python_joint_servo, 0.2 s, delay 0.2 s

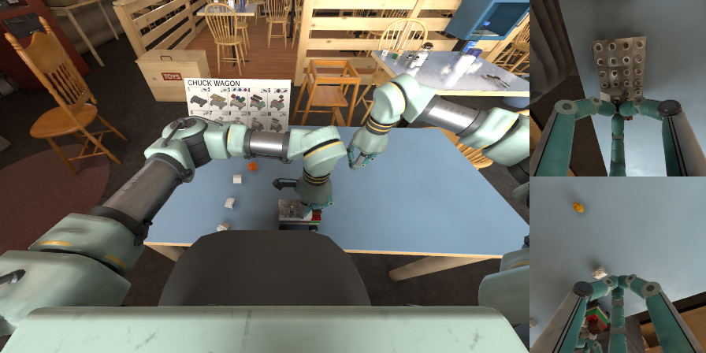R joints 87 53 -86 101 -128 112 -20, 496 -303 848, 0 0 -100, -85 -53 0, 0, tips 0 -6 146, 5 3 146, -5 3 146. L joints 81 -4 -87 103 -135 110 94, 355 -135 818, -1 -9 -100, 91 41 -5, 8, tips 0 11 132, 10 -6 132, -11 -6 133. Torso joints 263. Base. Head 0 52. Camera 101 -3 1292, 62 0 -79, 0 -100 0
right.servo_j([1.525, 0.921, -1.506, 1.769, -2.233, 1.955, -0.344])
right.gripper.move(0.000)
right.move_thumb(0.000, -0.006, 0.146)
right.move_index(0.005, 0.003, 0.146)
right.move_middle(-0.005, 0.003, 0.146)
left.servo_j([1.408, -0.062, -1.512, 1.792, -2.354, 1.921, 1.648])
left.gripper.move(0.008)
left.move_thumb(0.000, 0.011, 0.132)
left.move_index(0.010, -0.006, 0.132)
left.move_middle(-0.011, -0.006, 0.133)
torso.move(0.263)
base.move(0.000, 0.000, 0.000)
head.move(-0.001, 0.901)

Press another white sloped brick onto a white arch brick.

right.gripper.move(0.035)
right.move_thumb(0.000, 0.019, 0.129)
right.move_index(-0.024, -0.014, 0.120)
right.move_middle(0.025, -0.014, 0.120)
left.servo_j([1.419, -0.062, -1.503, 1.794, -2.345, 1.929, 1.646])
left.gripper.move(0.011)
left.move_thumb(0.000, 0.014, 0.133)
left.move_index(0.011, -0.007, 0.132)
left.move_middle(-0.012, -0.007, 0.133)
head.move(0.002, 0.900)
